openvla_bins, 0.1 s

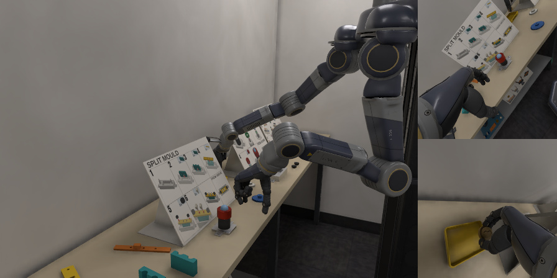R 43 145 1588, 0 97 23, -33 -22 92, 32, tips 16 23 124, 24 69 125, 7 71 126, -10 43 56, -22 42 51. L 126 182 893, 0 97 23, 63 18 -76, 67, tips 15 -6 125, 24 -88 126, 6 -88 126, -10 -40 66, -22 -39 59. Base. Camera 580, 0 -97 -23

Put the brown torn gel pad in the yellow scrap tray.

127 131 126 128 128 128 46 128 128 128 128 128 128 128 128 128 128 128 128 128 128 128 128 128 128 128 128 128 176 128 128 128 128 128 128 128 128 128 128 128 128 128 128 128 128 128 128
